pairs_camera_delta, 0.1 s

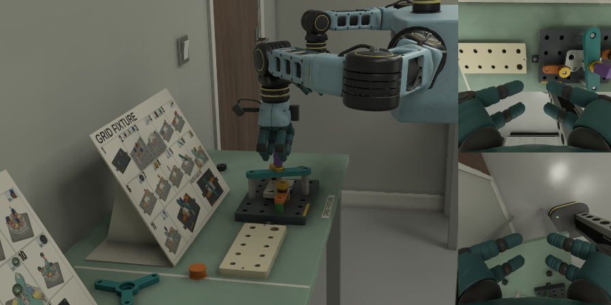R 260 -168 1973, 4 95 30, 87 11 -48, 30, tips 19 -23 109, 19 23 109, -19 23 109, -19 -22 109. L 101 19 1401, 5 95 30, 26 -30 92, 28, tips 19 22 109, 19 -22 109, -19 -21 109, -19 21 109. Base. Camera 596, -5 -95 -30

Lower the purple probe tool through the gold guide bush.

done
